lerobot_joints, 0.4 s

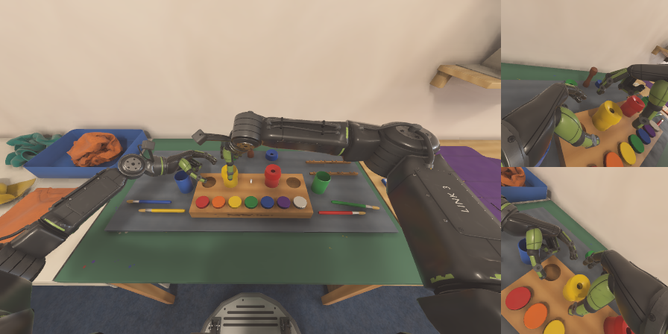R joints 92 15 -90 97 59 -70 75, 504 78 136, -5 15 -99, 97 26 0, 88, tips 15 -5 124, 24 98 125, 6 98 125, -10 40 66, -21 39 59. L joints 40 53 -43 95 108 -42 21, 516 150 102, -16 -85 -49, -98 18 1, 79, tips 15 0 124, 23 -94 125, 7 -94 125, -10 -40 66, -22 -39 59. Torso joints 358. Base. Head 0 45. Camera 104 2 529, 71 0 -71, 0 -100 0
{"right_j1.pos": 91.6, "right_j2.pos": 14.9, "right_j3.pos": -89.6, "right_j4.pos": 96.7, "right_j5.pos": 59.4, "right_j6.pos": -69.7, "right_j7.pos": 75.4, "right_grip.pos": 91, "right_thumb_x.pos": 15.3, "right_thumb_y.pos": -5.0, "right_thumb_z.pos": 124.1, "right_index_x.pos": 23.5, "right_index_y.pos": 97.8, "right_index_z.pos": 125.3, "right_middle_x.pos": 6.3, "right_middle_y.pos": 97.9, "right_middle_z.pos": 125.3, "right_ring_x.pos": -9.8, "right_ring_y.pos": 40.2, "right_ring_z.pos": 65.7, "right_little_x.pos": -21.4, "right_little_y.pos": 38.8, "right_little_z.pos": 59.4, "left_j1.pos": 39.6, "left_j2.pos": 53.5, "left_j3.pos": -42.9, "left_j4.pos": 95.3, "left_j5.pos": 108.2, "left_j6.pos": -41.7, "left_j7.pos": 21.0, "left_grip.pos": 83, "left_thumb_x.pos": 14.8, "left_thumb_y.pos": 0.4, "left_thumb_z.pos": 124.2, "left_index_x.pos": 23.5, "left_index_y.pos": -93.7, "left_index_z.pos": 125.5, "left_middle_x.pos": 6.7, "left_middle_y.pos": -94.0, "left_middle_z.pos": 125.2, "left_ring_x.pos": -9.9, "left_ring_y.pos": -40.0, "left_ring_z.pos": 66.0, "left_little_x.pos": -21.5, "left_little_y.pos": -38.8, "left_little_z.pos": 59.3, "t1.pos": 357.9, "forward.pos": 0.0, "left.pos": 0.0, "turn_left.pos": 0.0, "pan.pos": 0.0, "tilt.pos": 45.0}

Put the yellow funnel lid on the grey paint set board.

{"right_j1.pos": 89.0, "right_j2.pos": 15.5, "right_j3.pos": -92.4, "right_j4.pos": 97.0, "right_j5.pos": 56.0, "right_j6.pos": -67.0, "right_j7.pos": 77.0, "right_grip.pos": 62, "right_thumb_x.pos": 15.4, "right_thumb_y.pos": 10.8, "right_thumb_z.pos": 124.3, "right_index_x.pos": 23.5, "right_index_y.pos": 82.9, "right_index_z.pos": 125.4, "right_middle_x.pos": 6.3, "right_middle_y.pos": 83.7, "right_middle_z.pos": 125.3, "right_ring_x.pos": -9.8, "right_ring_y.pos": 40.2, "right_ring_z.pos": 65.5, "right_little_x.pos": -21.0, "right_little_y.pos": 38.9, "right_little_z.pos": 58.7, "left_j1.pos": 39.9, "left_j2.pos": 52.9, "left_j3.pos": -43.0, "left_j4.pos": 94.6, "left_j5.pos": 108.1, "left_j6.pos": -41.9, "left_j7.pos": 20.7, "left_grip.pos": 82, "left_thumb_x.pos": 14.8, "left_thumb_y.pos": 0.4, "left_thumb_z.pos": 124.2, "left_index_x.pos": 24.3, "left_index_y.pos": -93.7, "left_index_z.pos": 125.2, "left_middle_x.pos": 6.2, "left_middle_y.pos": -94.1, "left_middle_z.pos": 125.2, "left_ring_x.pos": -9.9, "left_ring_y.pos": -39.9, "left_ring_z.pos": 66.0, "left_little_x.pos": -21.3, "left_little_y.pos": -38.8, "left_little_z.pos": 59.3, "t1.pos": 359.3, "forward.pos": 0.1, "left.pos": -0.2, "turn_left.pos": 0.0, "pan.pos": 0.0, "tilt.pos": 45.0}
